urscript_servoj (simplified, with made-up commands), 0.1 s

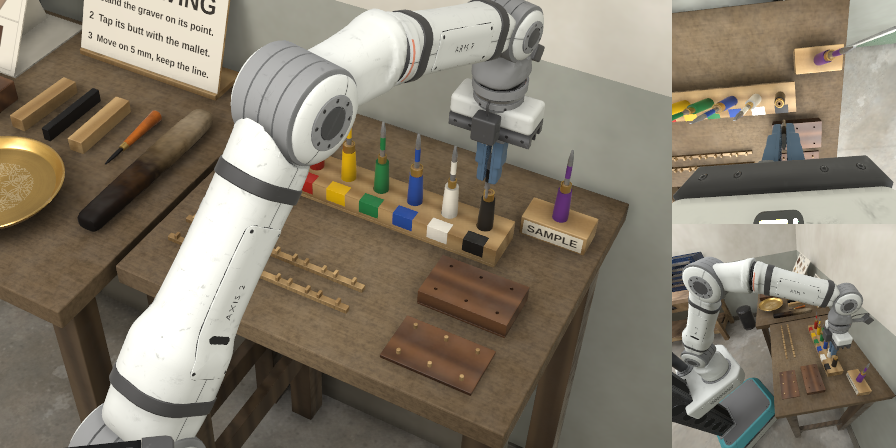R joints 49 33 76 0 71 -12, 462 -460 157, 0 0 -100, -60 -80 0, 6. Torso joints 380. Base. Camera -566 -135 1039, 73 -8 -68, -12 -99 -1
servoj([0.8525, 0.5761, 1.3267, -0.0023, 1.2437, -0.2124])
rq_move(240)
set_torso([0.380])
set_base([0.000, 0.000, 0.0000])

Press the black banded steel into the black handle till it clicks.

servoj([0.8366, 0.6360, 1.2294, 0.0007, 1.2777, -0.1983])
rq_move(254)
set_base([0.000, 0.000, -0.0004])
